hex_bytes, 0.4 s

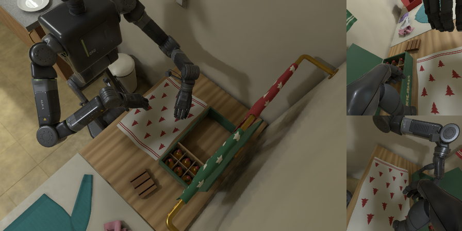R -120 1043 519, -1 100 0, 90 1 44, 67, tips 15 7 124, 21 90 126, 4 89 125, -12 89 121, -28 90 109. L 101 1084 532, 0 100 0, 23 0 97, 71, tips 15 -4 125, 21 -89 126, 4 -90 125, -12 -90 122, -28 -90 109. Base. Camera 2052, 6 91 41, 100 -7 0

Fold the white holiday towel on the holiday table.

A69A2FA627F87F768B5997FE7F37FC8007EB7F68007D88008007EC8007FF7EB8077F980895881480C9F953E8007D48017FF82C80080083E80080384880080182780D800800800
